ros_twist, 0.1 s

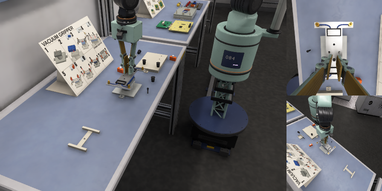R 717 -491 110, 0 -1 -100, -14 -99 1, 15. Base. Camera 1628 -59 682, -75 -29 -59, -36 93 0

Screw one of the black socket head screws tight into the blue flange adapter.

twist: {linear: {x: 0.000, y: 0.001, z: 0.005}, angular: {x: 0.04, y: 0.02, z: 1.55}}
gripper: {position: 0.015}
cmd_vel: {linear: {x: 0.000, y: 0.000}, angular: {z: 0.00}}
